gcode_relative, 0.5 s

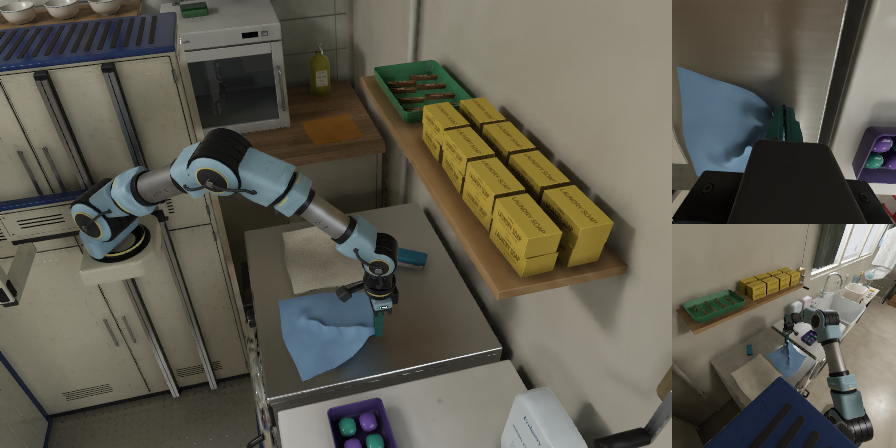R 728 -432 66, 0 1 -100, -4 -100 -1, 2. Camera 498 -1153 1023, 15 75 -64, 97 -22 -4

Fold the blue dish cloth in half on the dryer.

G91 G1 X-1.2 Y2.2 Z5.7 A-0.3 B0.0 C-0.2 S0.5
